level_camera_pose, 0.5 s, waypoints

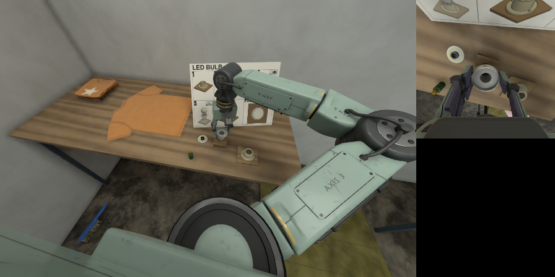R 60 458 410, 0 100 0, 99 0 11, 52. Base. Camera 541, 0 78 63, 100 0 0
R515615352500600500599500511052 B500500500

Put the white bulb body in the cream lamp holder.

R526604346500600500598500517043
